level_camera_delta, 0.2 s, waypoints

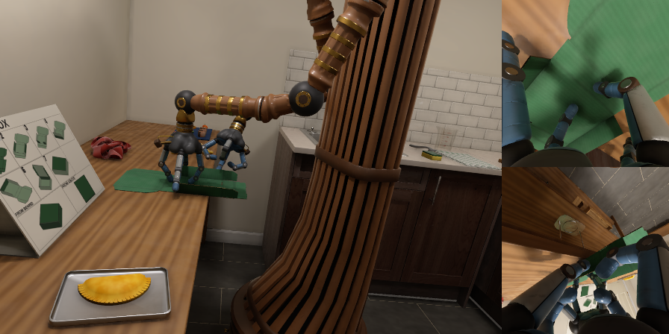R -78 421 1378, -27 79 -55, 6 -56 -83, 15, tips 0 0 179, 34 0 132, 0 34 132, -34 0 132. L -205 437 1250, 0 100 0, -100 0 -6, 50, tips 0 34 179, 145 0 159, 0 -35 179, -146 0 158. Camera 1297, 4 28 96, 99 -13 0

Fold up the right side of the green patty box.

R521501508500500500500t500500500i500500500m500500500r500500500 L502508499500500500506t500502501i502500498m500497502r500500499
